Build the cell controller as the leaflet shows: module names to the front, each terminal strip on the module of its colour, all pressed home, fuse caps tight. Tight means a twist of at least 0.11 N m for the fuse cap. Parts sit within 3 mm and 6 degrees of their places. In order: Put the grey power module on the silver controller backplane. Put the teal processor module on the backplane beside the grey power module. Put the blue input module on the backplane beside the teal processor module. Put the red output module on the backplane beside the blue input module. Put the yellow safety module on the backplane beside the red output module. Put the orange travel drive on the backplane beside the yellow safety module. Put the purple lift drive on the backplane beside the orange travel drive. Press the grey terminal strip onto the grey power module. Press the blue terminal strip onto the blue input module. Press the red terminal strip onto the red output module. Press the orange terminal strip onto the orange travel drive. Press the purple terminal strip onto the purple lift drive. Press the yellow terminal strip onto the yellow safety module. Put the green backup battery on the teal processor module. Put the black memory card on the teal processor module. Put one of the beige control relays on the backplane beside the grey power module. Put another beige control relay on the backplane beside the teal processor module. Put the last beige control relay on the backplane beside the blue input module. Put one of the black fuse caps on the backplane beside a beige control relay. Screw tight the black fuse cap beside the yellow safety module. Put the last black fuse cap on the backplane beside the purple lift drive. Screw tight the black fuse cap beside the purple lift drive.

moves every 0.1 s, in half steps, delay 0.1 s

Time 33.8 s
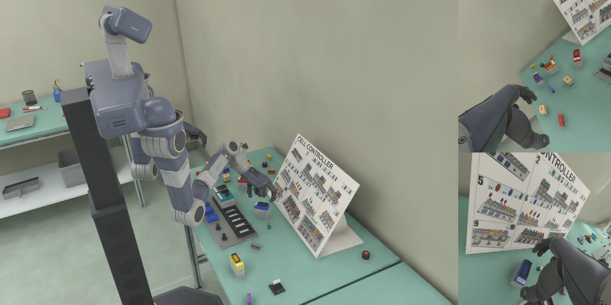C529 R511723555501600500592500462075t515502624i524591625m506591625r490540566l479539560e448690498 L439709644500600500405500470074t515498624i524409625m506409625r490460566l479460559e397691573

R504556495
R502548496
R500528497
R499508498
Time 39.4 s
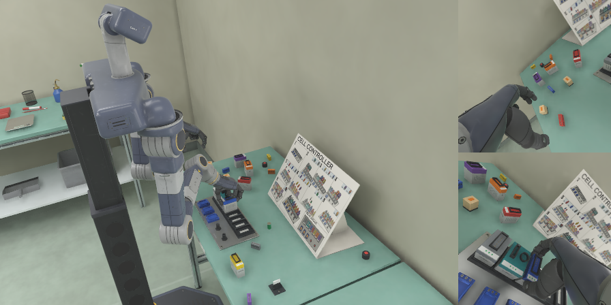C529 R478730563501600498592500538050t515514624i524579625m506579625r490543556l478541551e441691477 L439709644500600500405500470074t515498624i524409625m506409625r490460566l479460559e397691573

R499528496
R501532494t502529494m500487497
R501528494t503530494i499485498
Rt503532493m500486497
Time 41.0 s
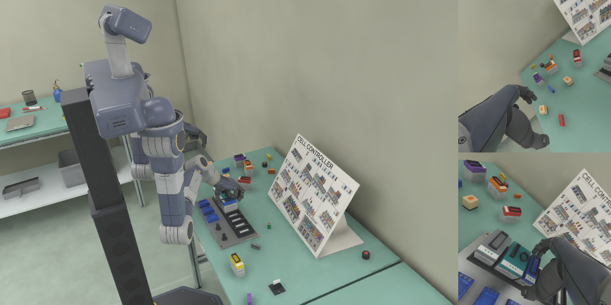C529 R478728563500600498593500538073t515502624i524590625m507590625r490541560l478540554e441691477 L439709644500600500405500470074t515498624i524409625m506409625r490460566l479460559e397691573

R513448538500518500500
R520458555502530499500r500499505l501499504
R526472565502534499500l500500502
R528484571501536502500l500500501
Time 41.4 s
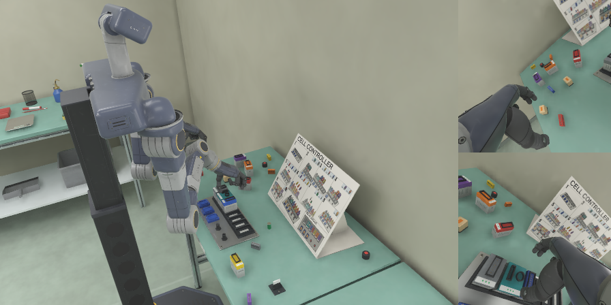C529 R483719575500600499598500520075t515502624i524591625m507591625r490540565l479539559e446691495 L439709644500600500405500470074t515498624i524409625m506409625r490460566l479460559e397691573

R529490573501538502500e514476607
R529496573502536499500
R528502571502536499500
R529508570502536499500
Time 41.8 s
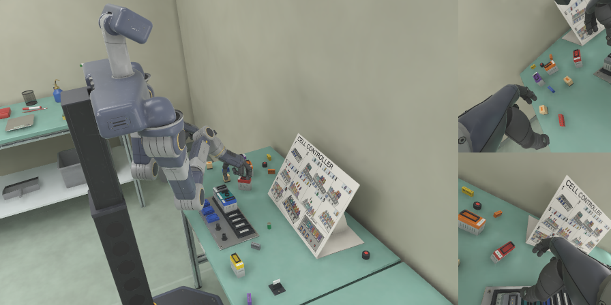C529 R489718591500600499600500491075t515502624i524591625m507591625r490540566l479539559e449684518 L439709644500600500405500470074t515498624i524409625m506409625r490460566l479460559e397691573

R526514565502534499500
R522516553502528499500
R516518538502520499500
R509514523502512499500
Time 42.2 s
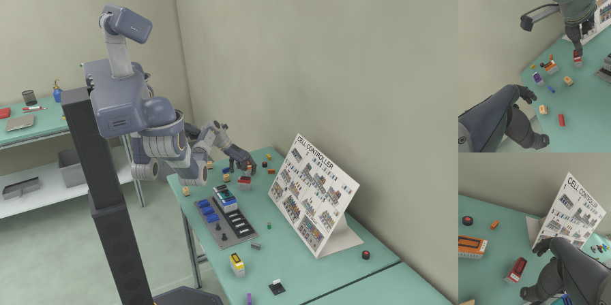C529 R494722604500600500596500470075t515502624i524591625m507591625r490540566l479539559e452673534 L439709644500600500405500470074t515498624i524409625m506409625r490460566l479460559e397691573

hold
R502500499
hold
hold
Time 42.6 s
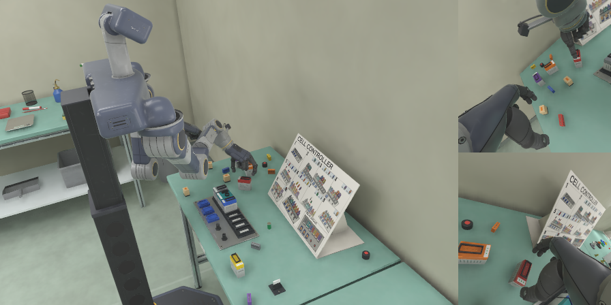C529 R495722605500600500595500468075t515502624i524591625m507591625r490540566l479539559e452671536 L439709644500600500405500470074t515498624i524409625m506409625r490460566l479460559e397691573

hold
R498524497501500502500
R499548496501498502500
R501556494
R499548496
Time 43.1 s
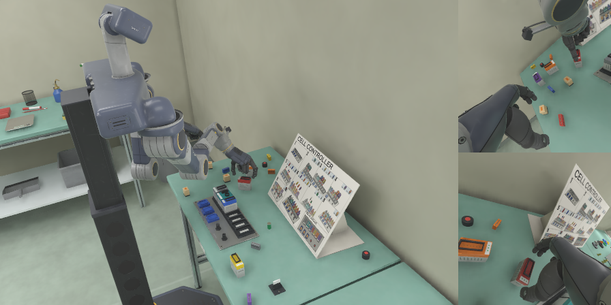C529 R495729605500600500595500469075t515502624i524591625m507591625r490540566l479539559e452672536 L439709644500600500405500470074t515498624i524409625m506409625r490460566l479460559e397691573

R499528498
R499508498
hold
hold
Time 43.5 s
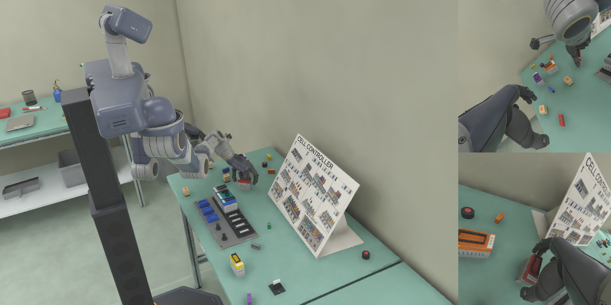C529 R495735605500600500595500469075t515502624i524591625m507591625r490540566l479539559e453671536 L439709644500600500405500470074t515498624i524409625m506409625r490460566l479460559e397691573

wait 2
Rt500506500i500494500m500496500
Rt500514500i500486500m500488500
Rt500514500i500486500m500488500
Rt500510500i500494500m500490500
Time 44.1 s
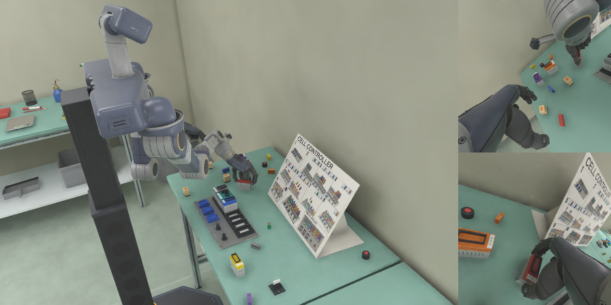C529 R495735605500600500595500469054t515512624i524580625m507581625r490540566l479539559e453671536 L439709644500600500405500470074t515498624i524409625m506409625r490460566l479460559e397691573

Rt500498500i500500501
Rt501513499i499493500m500494499r500500499l500500499
Rt502529495i499485498m499488497r500500497l500500497
Rt503542489i498480496m499482494
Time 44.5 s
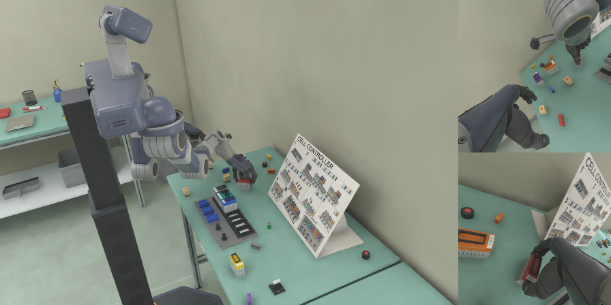C529 R495735605500600500595500469051t515513624i524579626m506579626r491540564l479539558e453671536 L439709644500600500405500470074t515498624i524409625m506409625r490460566l479460559e397691573

Rt503540489r500500497l501501497
Rt504540488i498479495m499480494r500500497l501501498
Rt503538490i498480496m500481495l501501498
Rt503534491i499482496m500483495r500500497l500500498
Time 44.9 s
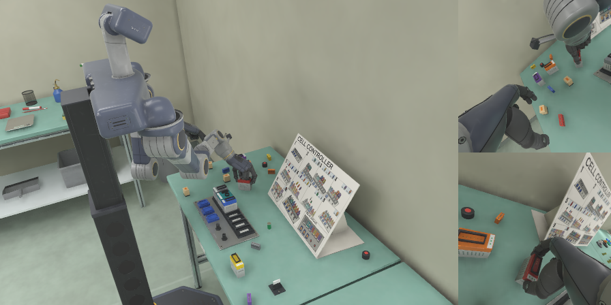C529 R495735605500600501595501469050t515514624i524578625m506579625r491540561l479540555e453671536 L439709644500600500405500470074t515498624i524409625m506409625r490460566l479460559e397691573

Rt502529493i499485497m500486496l500500498
R499496496t502522496i499488498m499489497r499501497l500500498
R498476494t501518497i499490499m499491498l500501498
R496456488500498500500t501516498i499491499m500492498
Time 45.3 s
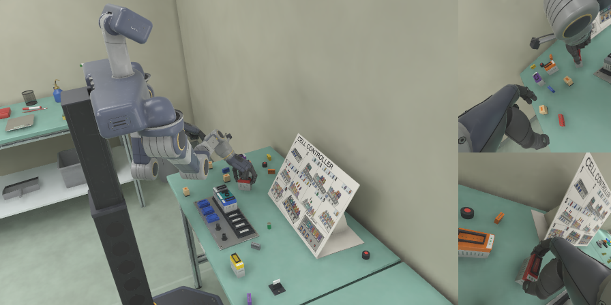C529 R495733604500600500595500469051t515513624i524578625m506579625r490541558l479541552e452672535 L439709644500600500405500470074t515498624i524409625m506409625r490460566l479460559e397691573

R491444472500488500500i499492499r500501499l500501499
R486438453500478500500t502522497i499489499m500490498
R481436434500472500500t502529494i499486498m499487497r500502499
R479438421500466500500t503533493i499484497m499485496
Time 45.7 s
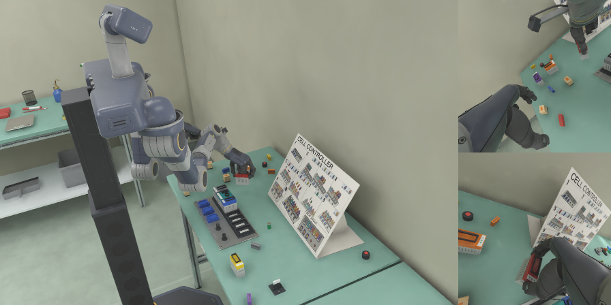C529 R492720595499600501599501483051t515513624i524578626m506578625r490542557l478542551e451681523 L439709644500600500405500470074t515498624i524409625m506409625r490460566l479460559e397691573

R477448412499464498500t503532493
R475456409497464500500t503531493
R473466406498462501500t502529494i499485498m500486497
R473474406500462500500
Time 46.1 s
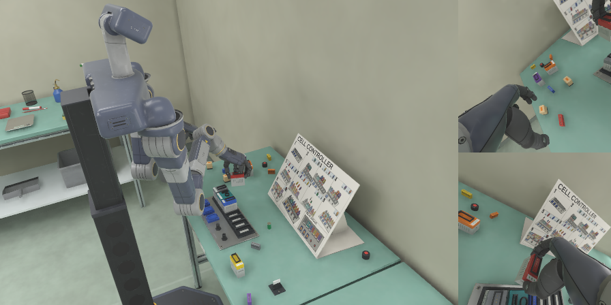C529 R487710576499600500599501511050t515513624i524578625m506578625r490543556l478542551e447690502 L439709644500600500405500470074t515498624i524409625m506409625r490460566l479460559e397691573

R474492407499462498500t502527495i499487498m500487497
R476512411499464498500t502525496m499488497
R479542431500472500500t502524496i498488498m499489497
R485568456500484500500t502523496
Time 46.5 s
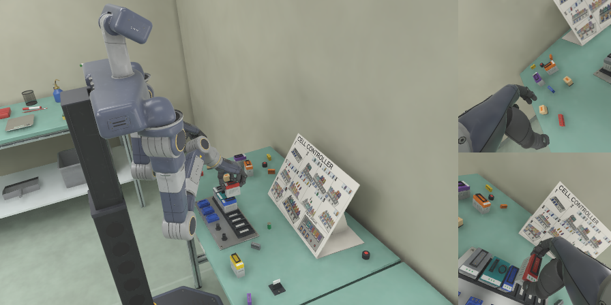C529 R482713558500600500593500536051t515513624i524578626m506578626r490543556l478542551e441691477 L439709644500600500405500470074t515498624i524409625m506409625r490460566l479460559e397691573

R492574479i499489498
R497562492t502525496i499488498
R497538500t502526495i499487498m500488497
R497514500500500500500
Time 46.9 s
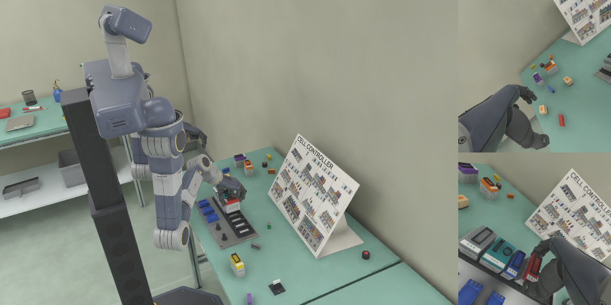C529 R481726555500600500592500538051t515513624i523578626m506578626r490543556l478542551e438690470 L439709644500600500405500470074t515498624i524409625m506409625r490460566l479460559e397691573

Rt502527495
R499498498
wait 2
R502506499
R504512499501500502500
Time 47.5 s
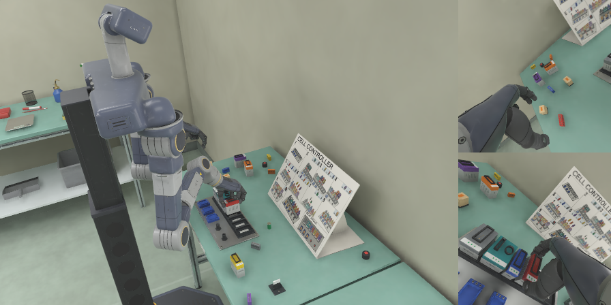C529 R481727556500600499592500538051t515513624i523578626m506578626r490543556l478542551e438690470 L439709644500600500405500470074t515498624i524409625m506409625r490460566l479460559e397691573

R503514498
R500514497
R498514497
R499516498
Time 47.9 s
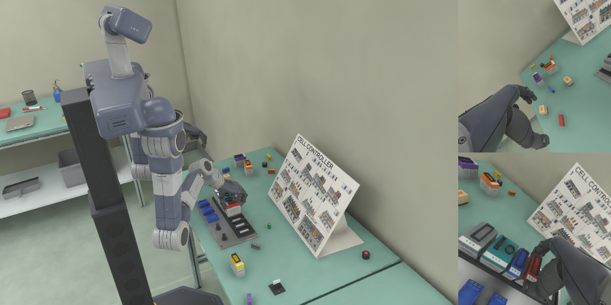C529 R482730556499600500592501538051t515513624i523578626m506578626r490543556l478542551e438690469 L439709644500600500405500470074t515498624i524409625m506409625r490460566l479460559e397691573

R500520497
R500522497
R502526496
R501530494t502529495i499486498m500487497
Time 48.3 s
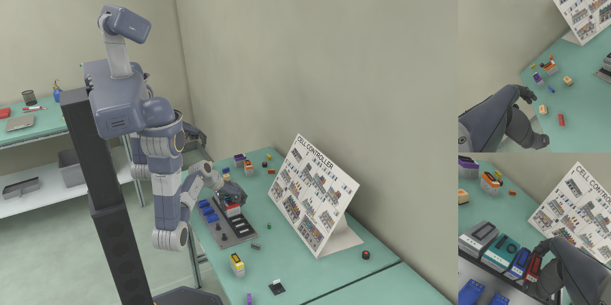C529 R481731556500600501592500538051t515512624i523577625m506577625r490543556l478542551e438690469 L438709644500600500405500470074t515498624i524409625m506409625r490460566l479460559e397691573

R501526494t502530494
Rt503532494i499486498m500487497
hold
Rt503532493i499485497
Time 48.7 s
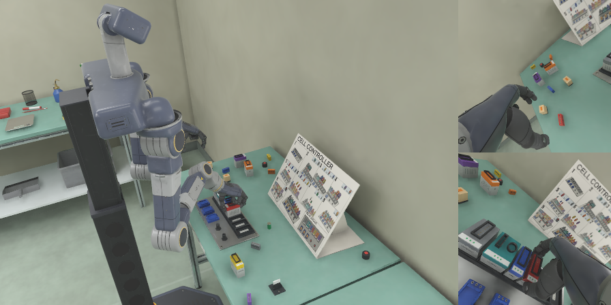C529 R482732556500600501592500538050t514512624i523577625m506577625r490543556l478542551e438690469 L438709644500600500405500470074t515498624i524409625m506409625r490460566l479460559e397691573

Rt502525496i499489498m500490498
R499518496t501508500i500496500m500496500
R499512496t500499500i500501500m500501500
R498506497t500498500i500503500m500502500
R499498498t500498500i500504500m500503500
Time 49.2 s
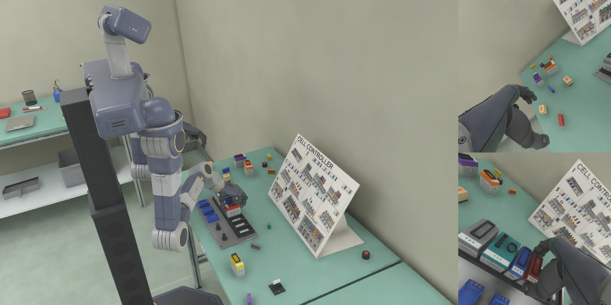C529 R482733556499600500592501538054t514509624i524578625m506578625r490543556l478542551e438690469 L439709644500600500405500470074t515498624i524409625m506409625r490460566l479460559e397691573

R499492498t500497500i500504500m500504500
R498486497t500490500i500512500m500512500r500499502l500499501
R499468496t501492500r500498506l501498506
R500448493500496500500t501497500r500499504
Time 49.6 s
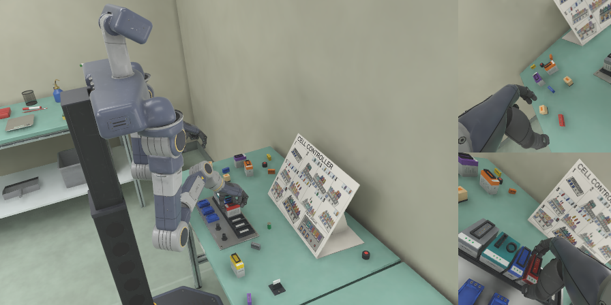C529 R482731555499600500592501538070t514503624i524587625m506587625r490542557l478541552e438690469 L439709644500600500405500470074t515498624i524409625m506409625r490460566l479460559e397691573

R501436472501484502500r500499503l500499503
R502436446504468502500r500500502l500500502e478482444
R504452425506452505500e465468419
R506468414508444507500r500500502l500500502e457458415
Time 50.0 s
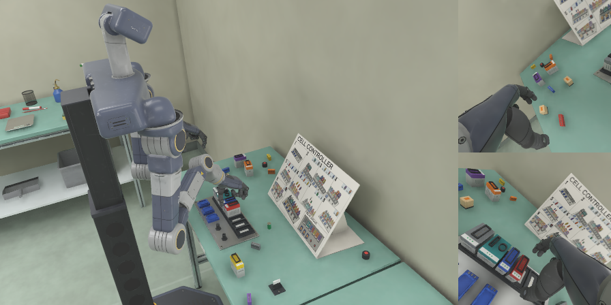C529 R482718548498600502584501554074t515502624i523591625m506591625r490541562l478539557e433686459 L439709644500600500405500470074t515498624i524409625m506409625r490460566l479460559e397691573

R509480411509444506500r500500502l500500502e459456421
R506490414506444505500r500500502e475458432
R506498414505444506500r500500502e490460440
R506502411506442508500
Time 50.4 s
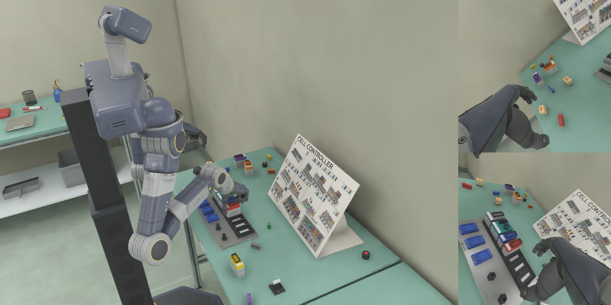C529 R484714531492600504559501580074t515502624i523591625m506591625r490541564l478539559e427679446 L439709644500600500405500470074t515498624i524409625m506409625r490460566l479460559e397691573

R507508408506440511500
R508512407504438509500
R508514407503438510500
R507518405501438512500m500500501
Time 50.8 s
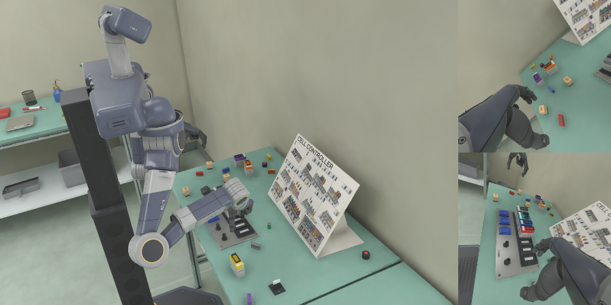C529 R485716511485599502519501598074t515502624i523591625m506591625r490541566l478539560e431672436 L439709644500600500405500470074t515498624i524409625m506409625r490460566l479460559e397691573

R504520410500440510500
R502520419500442510500
R502520432499454508500e555474477
R501518447498470504500
